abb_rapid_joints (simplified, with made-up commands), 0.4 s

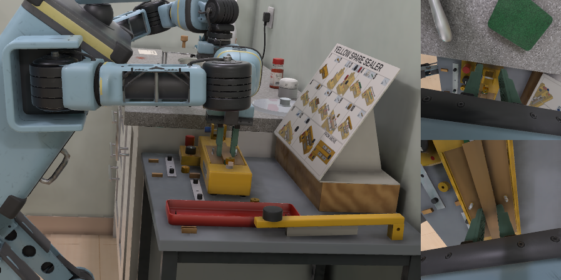R joints 127 13 -93 98 -85 88 -5, 462 5 76, 0 0 -100, 100 0 0, 22. L joints 142 55 -92 115 -73 98 -30, 452 259 187, 0 -1 -100, 100 -1 0, 29. Torso joints 336. Base. Camera 217 -1636 536, 12 96 -25, 99 -10 9
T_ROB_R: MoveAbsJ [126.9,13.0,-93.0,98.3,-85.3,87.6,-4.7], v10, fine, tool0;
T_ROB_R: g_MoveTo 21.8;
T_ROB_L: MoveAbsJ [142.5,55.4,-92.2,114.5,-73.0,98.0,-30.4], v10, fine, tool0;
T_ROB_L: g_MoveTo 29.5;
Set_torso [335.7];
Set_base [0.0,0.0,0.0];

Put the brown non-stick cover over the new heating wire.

T_ROB_R: g_MoveTo 39.4;
